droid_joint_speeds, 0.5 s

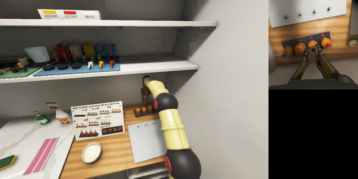R joints -3 39 15 53 1 76 -1, 769 49 134, -7 1 -100, -7 100 2, 12. Torso joints 198. Base. Camera 69 189 807, 82 -3 -57, -4 -100 0

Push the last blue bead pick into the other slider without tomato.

[-0.02, -0.06, 0.06, 0.08, -0.06, -0.15, 0.03, 0.94, 0.000, 0.000, 0.000, 0.000]
